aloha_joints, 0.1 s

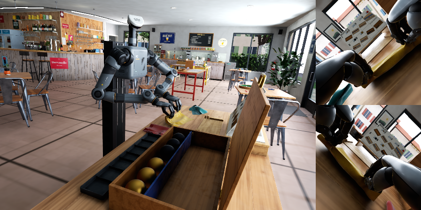R joints -26 19 -33 121 -35 -36 40, 448 -141 50, 41 -1 -91, 90 15 41, 0, tips 18 46 120, 25 59 125, 6 57 125, -13 52 121. L joints 44 45 -98 118 -25 -77 104, 451 16 59, 40 -1 -92, -90 19 -40, 0, tips 16 -50 119, 24 -55 124, 6 -54 124, -13 -50 121. Torso joints 682. Base. Camera 848 -1445 495, -34 90 -26, 93 37 6
[0.772, 0.789, -1.714, 2.057, -0.429, -1.351, 1.809, 0.00, 0.016, -0.050, 0.119, 0.024, -0.055, 0.124, 0.006, -0.054, 0.124, -0.013, -0.050, 0.121, -0.456, 0.340, -0.570, 2.106, -0.615, -0.625, 0.702, 0.00, 0.018, 0.046, 0.120, 0.025, 0.059, 0.125, 0.006, 0.057, 0.125, -0.013, 0.052, 0.121, 0.682, 0.000, 0.000, 0.000]

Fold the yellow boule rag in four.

[0.827, 0.829, -1.667, 2.138, -0.260, -1.338, 1.750, 0.00, 0.021, -0.071, 0.106, 0.022, -0.036, 0.115, 0.006, -0.045, 0.119, -0.013, -0.050, 0.121, -0.367, 0.399, -0.589, 2.186, -0.442, -0.825, 0.630, 0.00, 0.022, 0.071, 0.106, 0.023, 0.037, 0.115, 0.006, 0.046, 0.119, -0.013, 0.052, 0.121, 0.682, 0.000, 0.000, 0.000]
